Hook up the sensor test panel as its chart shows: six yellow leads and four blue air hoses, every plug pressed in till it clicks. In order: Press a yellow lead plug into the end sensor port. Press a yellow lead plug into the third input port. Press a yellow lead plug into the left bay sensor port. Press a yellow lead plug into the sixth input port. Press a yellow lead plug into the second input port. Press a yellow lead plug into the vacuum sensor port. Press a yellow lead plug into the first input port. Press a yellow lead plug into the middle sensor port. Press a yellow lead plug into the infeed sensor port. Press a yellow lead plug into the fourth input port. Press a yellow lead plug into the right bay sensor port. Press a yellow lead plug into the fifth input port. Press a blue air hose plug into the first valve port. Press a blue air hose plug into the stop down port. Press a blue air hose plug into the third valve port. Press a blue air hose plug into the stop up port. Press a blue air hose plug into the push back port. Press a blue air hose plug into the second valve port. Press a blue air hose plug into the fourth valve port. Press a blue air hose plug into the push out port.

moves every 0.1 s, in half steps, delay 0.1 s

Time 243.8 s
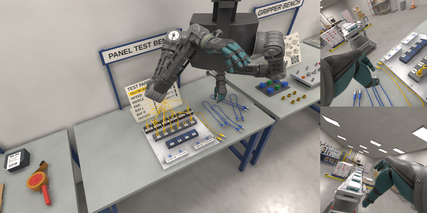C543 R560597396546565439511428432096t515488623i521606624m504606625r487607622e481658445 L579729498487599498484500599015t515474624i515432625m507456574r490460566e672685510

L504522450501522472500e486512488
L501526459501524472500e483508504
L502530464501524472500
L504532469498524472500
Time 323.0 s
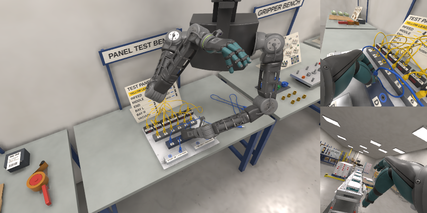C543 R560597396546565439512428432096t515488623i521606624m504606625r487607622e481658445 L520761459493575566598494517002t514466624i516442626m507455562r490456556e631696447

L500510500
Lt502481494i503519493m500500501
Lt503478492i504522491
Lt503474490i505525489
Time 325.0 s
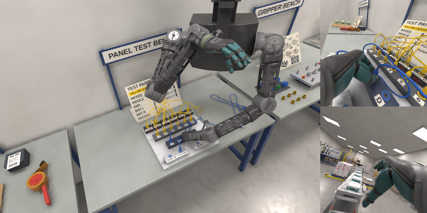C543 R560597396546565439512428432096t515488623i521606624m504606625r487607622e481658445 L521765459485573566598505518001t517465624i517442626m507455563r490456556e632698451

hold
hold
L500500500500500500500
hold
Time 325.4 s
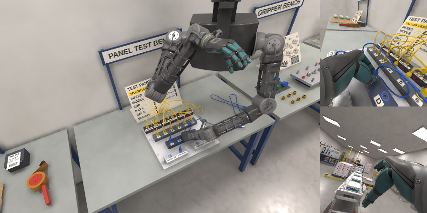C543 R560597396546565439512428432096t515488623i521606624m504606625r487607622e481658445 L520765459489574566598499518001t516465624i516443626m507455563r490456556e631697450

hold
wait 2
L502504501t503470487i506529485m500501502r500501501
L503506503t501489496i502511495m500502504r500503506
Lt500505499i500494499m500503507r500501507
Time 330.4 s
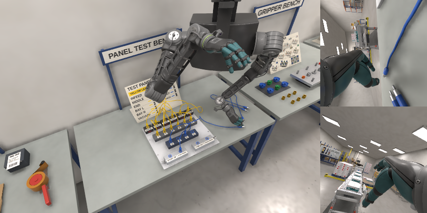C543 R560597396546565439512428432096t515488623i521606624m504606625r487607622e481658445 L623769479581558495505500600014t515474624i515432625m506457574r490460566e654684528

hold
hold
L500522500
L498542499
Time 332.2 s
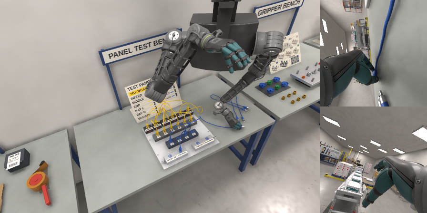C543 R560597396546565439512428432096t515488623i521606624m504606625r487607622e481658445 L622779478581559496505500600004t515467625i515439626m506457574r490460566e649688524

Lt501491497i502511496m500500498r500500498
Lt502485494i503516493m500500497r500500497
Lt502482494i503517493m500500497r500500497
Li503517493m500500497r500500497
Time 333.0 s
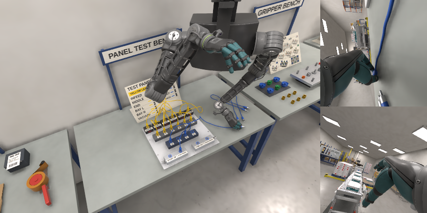C543 R560597396546565439512428432096t515488623i521606624m504606625r487607622e481658445 L622779478581559495505500600001t515465624i516441625m506456569r490460560e649688524

L499480502t502479492i504522491m500500497
L494458500m500500497r500499498
L485434492500500506500t502482493i500519492m500500497r500499498
L474416488501502511500t503488496i498512495m500499498
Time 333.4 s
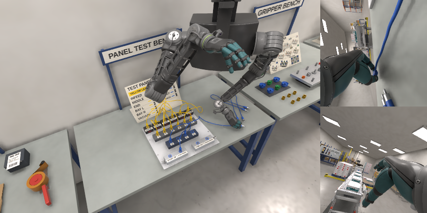C543 R560597396546565439512428432096t515488623i521606624m504606625r487607622e481658445 L622774478581559496505500600001t514465624i519442626m506456565r490459557e651686526

L462408483500504518500t504489497i499511496m500499498r500499499
L459414480501504520500t504486496i502513496m500499499e526480512
L472446486501502514500t503484495i503516495e514492505
Lt502482493i503518493
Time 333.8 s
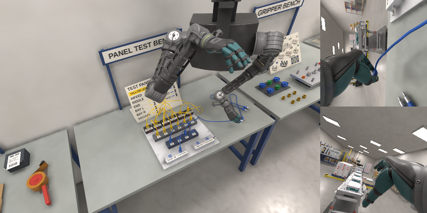C543 R560597396546565439511428432096t515488623i521606624m504606625r487607622e481658445 L614756475573568495507500600002t516466624i516441626m506455562r490457556e657681530

Lt502485495i503516494
Lt501490497i502510496
hold
L493492496t501488496i501513495
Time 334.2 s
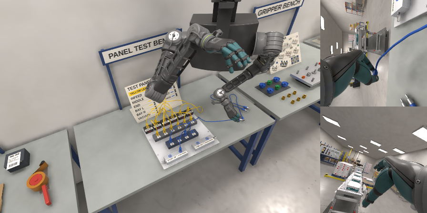C543 R560597396546565439512428432096t515488623i521606624m504606625r487607622e481658445 L613754474571570495507500600003t516465624i516441626m506455562r490457556e658680531

L472460486501502511500t501485495i502515495
L449430477503504524500
L439420473503506530500
L431426469503508530500i502516494
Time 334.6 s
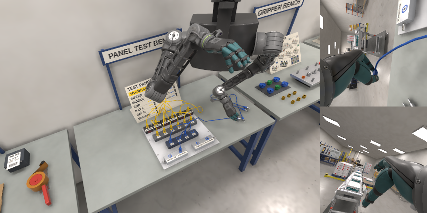C543 R560597396546565439511428432096t515488623i521606624m504606625r487607622e481658445 L605744471563578494509500600002t516465624i516441626m506455562r490457556e658679532

L424440463502510531500e485516487
L416456456504510532500e485538460
L410474454505512534500t502483494i503517493e477544453
L409490455507512535500e470542458
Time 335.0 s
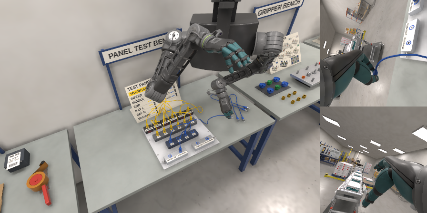C543 R560597396546565439511428432096t515488623i521606624m504606625r487607622e481658445 L590734464545589493516500599002t516465624i516441626m506455562r490457556e655683528

L411496456508514533500t502480492i504520492e475544444
L412498455508516533500t502477490i504523490e475542441
L413500453508516533500t503474489i504526488e480538432
L414502459511516533500t504472487i502529485e483538422
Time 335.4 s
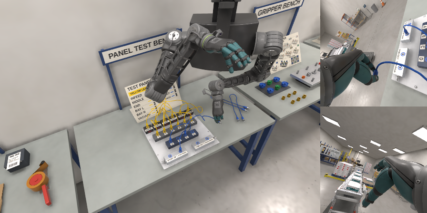C543 R560597396546565439511428432096t515488623i521606624m504606625r487607622e481658445 L569732454521598494526500597001t515465624i519442626m506455562r490457556e649692517

L418502457511518533500t506469485i504532483e488536407
L418502457512518532500t507469485e486530413
L415500458513518530500e481524409
L412500458513520530500e475518410
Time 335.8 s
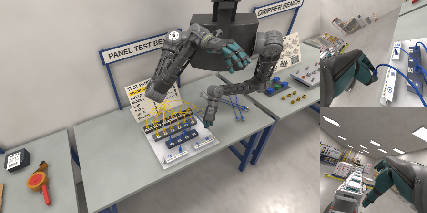C543 R560597396546565439511428432096t515488623i521606624m504606625r487607622e481658445 L550733445498600501538500592001t514464624i516442625m506455562r490457556e645700499

L413500453515520529500e478512401
L415500452518520529500e471506408
L413502451518522529500e468500403
L412504452517522526500e464494402
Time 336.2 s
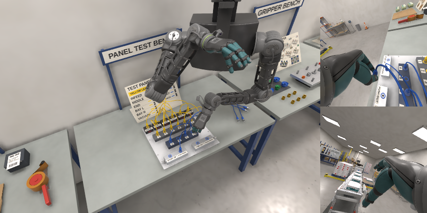C543 R560597396546565439511428432096t515488623i521606624m504606625r487607622e481658445 L530732436478597513552500586001t514464624i516442625m506455562r490457556e639703479

L409504450519522524500e453488411
L407506448519522524500
L409518450518520521500
L413534453518520519500
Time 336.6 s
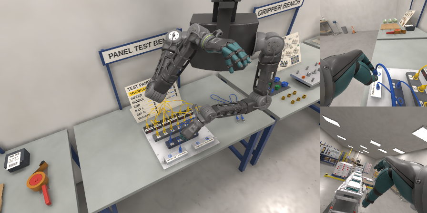C543 R560597396546565439511428432096t515488623i521606624m504606625r487607622e481658445 L510733427465589531566500575001t515464624i516442625m506455562r490457556e628701460

L429560462517518517500
L453582472514516515500
L478592486e462476464
L492588493e475480468
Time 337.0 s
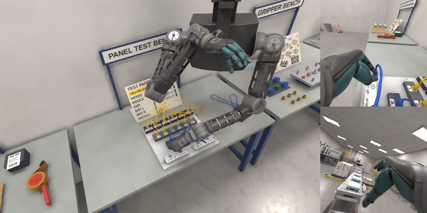C543 R560597396546565439512428432096t515488623i521606624m504606625r487607622e481658445 L493746419460579547577500564001t515464624i516442625m506455562r490457556e613693446

L498576496e480484477
L500558497e479486484
L500532497e485490490
L500514497500500500500t506476490i504524489r500499500e494492492
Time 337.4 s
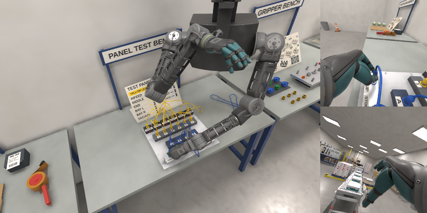C543 R560597396546565439512428432096t515488623i521606624m504606625r487607622e481658445 L493759419460578547576500565001t515464624i516442625m506455562r490457556e609691443

L500504500t505484495i502516494m500500499r500499499
Lt505486495i502515494
Li502515495m500500501
Lt502484495m500500501r500500501
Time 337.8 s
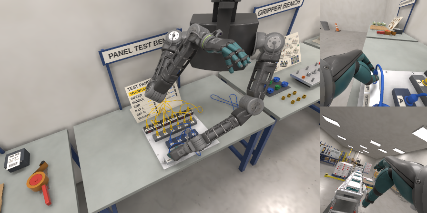C543 R560597396546565439512428432096t515488623i521606624m504606625r487607622e481658445 L493761418460578547576500565002t517465624i516442625m506455562r490456555e608690442

hold
hold
hold
hold
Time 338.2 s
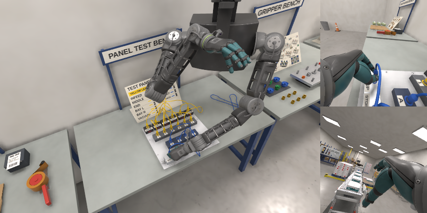C543 R560597396546565439512428432096t515488623i521606624m504606625r487607622e481658445 L493761418460578547576500565002t518465624i517441626m506455562r490456556e608690442

hold
hold
Lt500485495
hold
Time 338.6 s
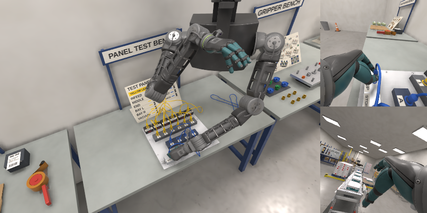C543 R560597396546565439512428432096t515488623i521606624m504606625r487607622e481658445 L493761418460578547576500565002t518465624i517441626m506455562r490456556e608690442

hold
hold
hold
hold
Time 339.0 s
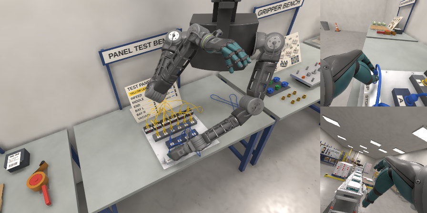C543 R560597396546565439512428432096t515488623i521606624m504606625r487607622e481658445 L493761418460578547576500565002t517465624i517441626m506455562r490456556e608690442

hold
L502500501490500499500e508498494
L502502504482500500500e515498489
L502502501486500501500
hold
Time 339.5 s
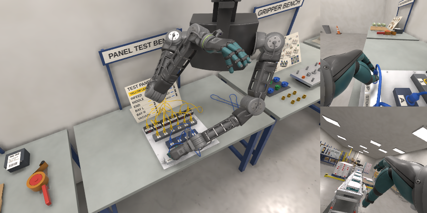C543 R560597396546565439511428432096t515488623i521606624m504606625r487607622e481658445 L493761418460582542576504564002t517465624i517441626m506455562r490456556e610690440

hold
hold
hold
hold
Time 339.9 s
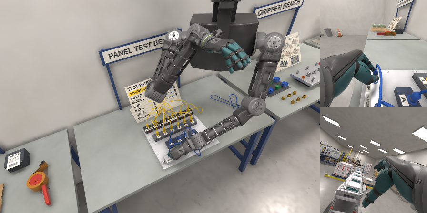C543 R560597396546565439512428432096t515488623i521606624m504606625r487607622e481658445 L493761418460582540576506564002t516465624i517441626m506455562r490456556e611690440

L500498503
L502498504
L502502501
L500508500
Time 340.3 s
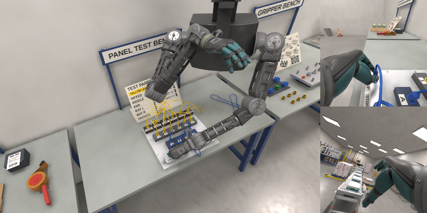C543 R560597396546565439512428432096t515488623i521606624m504606625r487607622e481658445 L493761419460582540576506564002t516465624i517441626m506455562r490456556e611690440

L499512502e494496495
L499514502e494494492
L501510498e497496495
Lt501482493i502519492e498498499
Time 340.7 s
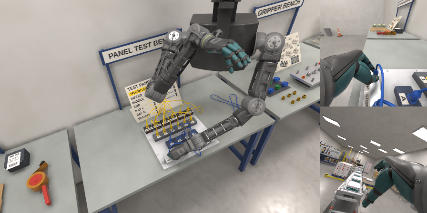C543 R560597396546565439512428432096t515488623i521606624m504606625r487607622e481658445 L493763419460582540576506564002t517465624i517441626m506455562r490456556e610689439

Lt502479492i503523490
Lt502476490i504525489
Lt502473488i505528487
Lt503470486i504531484
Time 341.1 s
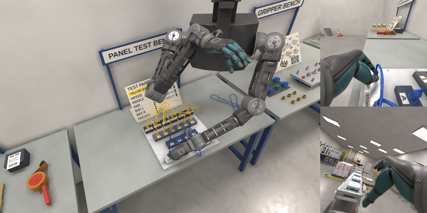C543 R560597396546565439512428432096t515488623i521606624m504606625r487607622e481658445 L493763419460582540576506564001t517464624i518441626m506455563r490456556e610689439

Lt503469485i505532483
Lt504468484i506533482
L502504501t504467483i507534481
L503506500502500501500e499494492
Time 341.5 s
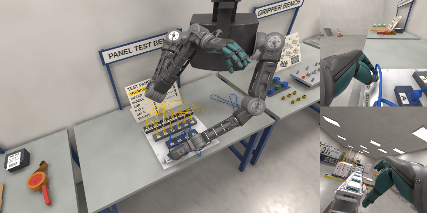C543 R560597396546565439512428432096t515488623i521606624m504606625r487607622e481658445 L493763419460582540576506564001t517464624i516441626m506455562r490456556e610689439

L504506501502500504500e502494491
L508508499499500504500
L510512504496500505500
L510516504495500506500
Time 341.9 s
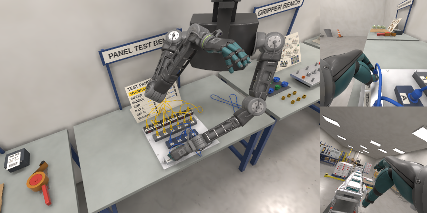C543 R560597396546565439512428432096t515488623i521606624m504606625r487607622e481658445 L493764419457581540576509564001t517464624i516441626m506455562r490456556e610688438

L513520506495500506500
L518526507493500505500
L518532507495500503500t501468484
L516534506
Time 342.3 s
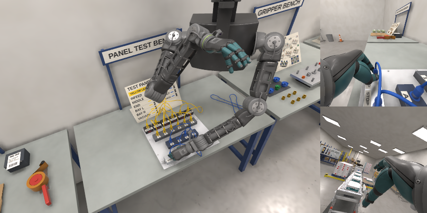C543 R560597396546565439512428432096t515488623i521606624m504606625r487607622e481658445 L494766419452580536575517564000t520462623i516440626m506455563r490456556e612690440

L515528508t498470485i507536480
L513524506t499470484e497498497
L505514504506500490500e487484478
L497506503510500485500e481478473
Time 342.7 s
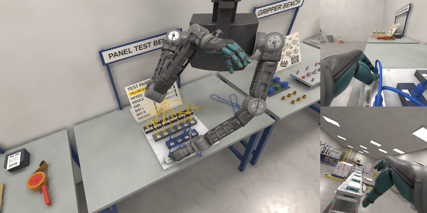C543 R560597396546565439512428432096t515488623i521606624m504606625r487607622e481658445 L494766418453580537575515564000t522461623i516440626m506455563r490456556e611688438

L497506503
hold
L502506504
hold
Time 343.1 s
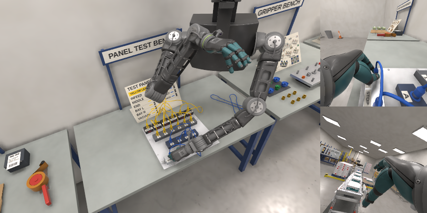C543 R560597396546565439512428432096t515488623i521606624m504606625r487607622e481658445 L494766418456581539576511564000t522462623i516441626m506455563r490456556e609687436

hold
L502500501500500500500
hold
hold
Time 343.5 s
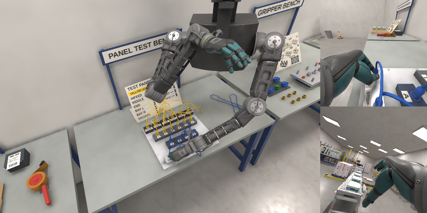C543 R560597396546565439512428432096t515488623i521606624m504606625r487607622e481658445 L494766418456581539576511564000t521462623i516440626m506455563r490456556e609687436

Lt500468484i507535481
L500500500
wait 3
Lt499471486i506532484
L502504501t500486495i503515495
L503506503501500498500t500501500i500499500
L503508505t500502500i499498500
Lt499504500i499496500
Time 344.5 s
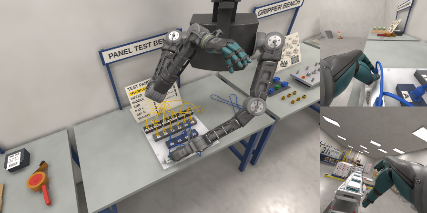C543 R560597396546565439512428432096t515488623i521606624m504606625r487607622e481658445 L494766418456581539576510564002t522464623i516438626m506455563r490456556e609687436

Lt497509500i499494499m500500502r500502503
Lt496509501i500495499m500501507r500501505
Lt496506501m500501505r500501505
L498498499t497502501i500499500m500501507r500501505
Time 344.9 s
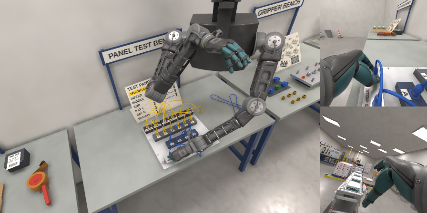C543 R560597396546565439512428432096t515488623i521606624m504606625r487607622e481658445 L494767419456581539576510564012t519471624i515433625m506455565r490458559e609687436

L507484492t498501500i500501500m500500505r500501504
L517464483t498500500m500500505r500502504
L531442479
L540422485500500497500i500501500
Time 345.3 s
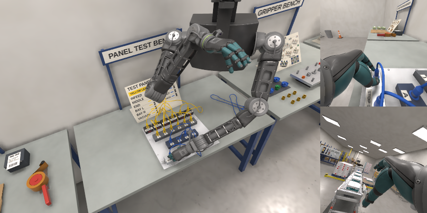C543 R560597396546565439512428432096t515488623i521606624m504606625r487607622e481658445 L496762417456581539576510564014t516473624i515432625m507456573r490460565e617687433

L547412501500498497500
L548410518498498496500
L556424536497498495500
L564440548495498496500
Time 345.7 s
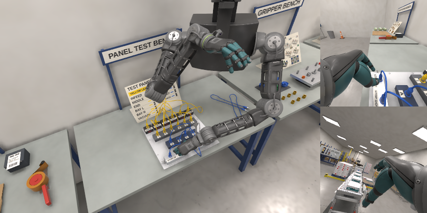C543 R560597396546565439511428432096t515488623i521606624m504606625r487607622e481658445 L505745417458582538575509565014t515473624i515432625m507456574r490460566e631689434

L575464560494498495500
L580486570495498493500
L584498574494498492500
L587504573492496491500
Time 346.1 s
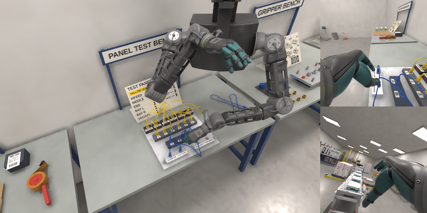C543 R560597396546565439512428432096t515488623i521606624m504606625r487607622e481658445 L521737429460585533574508567014t515473624i515432625m507456574r490460566e648692442

L587506571492496488500e576496556
L584508568491496486500e570490551
L584510565488496487500
L585514566486496485500
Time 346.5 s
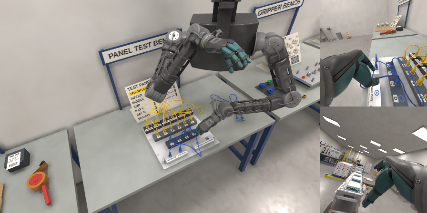C543 R560597396546565439512428432096t515488623i521606624m504606625r487607622e481658445 L540738443466591526572507569014t515473624i515432625m507456574r490460566e665691455

L585516566486496483500
L581514565485496481500
L580512567483496480500
L580512567482496479500e543474551
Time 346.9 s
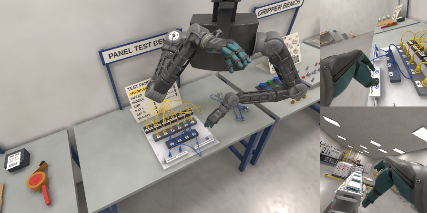C543 R560597396546565439512428432096t515488623i521606624m504606625r487607622e481658445 L559741457477596515571506570014t515473624i515432625m507456574r490460566e679687468

L581516568481496476500e539472550
L584516571480494474500e535470554
L583514572478494473500
L580514570476496473500
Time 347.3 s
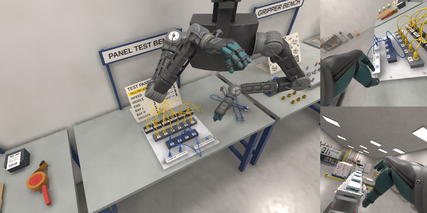C543 R560597396546565439512428432096t515488623i521606624m504606625r487607622e481658445 L577744472494600501569504572014t515473624i515432625m507456574r490460566e688681480

L580516567477496472500
L581518568477496472500
L580518567475496470500
L578520568475496470500e499492541
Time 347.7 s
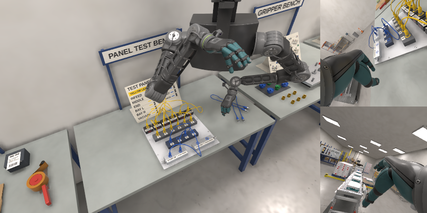C543 R560597396546565439512428432096t515488623i521606624m504606625r487607622e481658445 L598747488516597481567503574014t515473624i515432625m507456574r490460566e692674494

L577520570475496470500e493496539
L580518567477496469500
L578520568478496470500
L578522568478496470500
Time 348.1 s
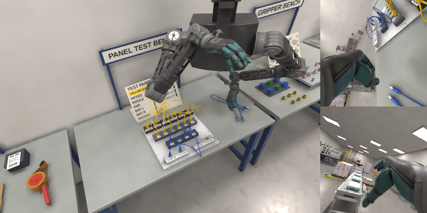C543 R560597396546565439512428432096t515488623i521606624m504606625r487607622e481658445 L614751500535588467566502575014t515473624i515432625m507456574r490460566e691674500

L578528566478498470500
L577538564478498470500
L569550558480496474500
L559560551483496477500
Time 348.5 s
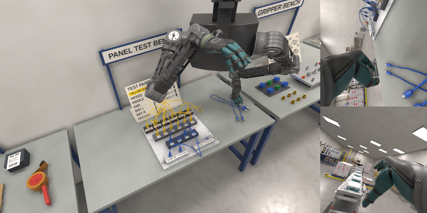C543 R560597396546565439512428432096t515488623i521606624m504606625r487607622e481658445 L631756514553572454565501576014t515473624i515432625m507456574r490460566e686674510

L545560539489498482500
L536554529494498489500
L522538517
L509520505500500497500
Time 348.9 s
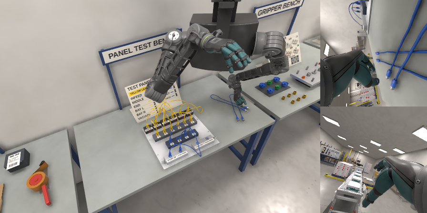C543 R560597396546565439512428432096t515488623i521606624m504606625r487607622e481658445 L643769523562559448563501577014t515473624i515432625m507456574r490460566e675679518

L501506498501500498500
L498502499
hold
hold
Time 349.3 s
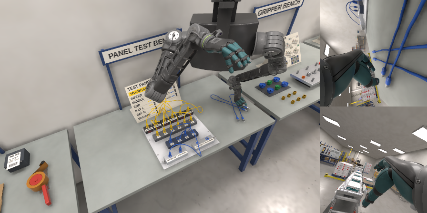C543 R560597396546565439512428432096t515488623i521606624m504606625r487607622e481658445 L643771523563559449563500577014t515473624i515432625m507456574r490460566e674679518

L497520497
L495540493
L492542491500498500500
L494532495
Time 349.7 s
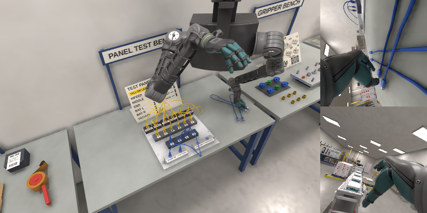C543 R560597396546565439512428432096t515488623i521606624m504606625r487607622e481658445 L642777522563559449563500578014t515473624i515432625m507456574r490460566e670682519

L498518499
hold
hold
L500498500t501496500i500505500
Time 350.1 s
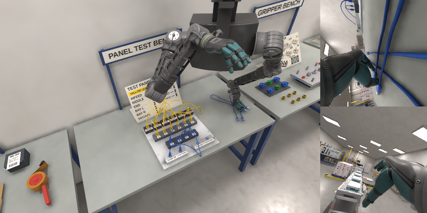C543 R560597396546565439512428432096t515488623i521606624m504606625r487607622e481658445 L642779522563559449563500578014t514473624i515432625m507456574r490460566e668683519

hold
Lt500496500i500505500
Lt500496500i501505500
Lt500496500i501505500
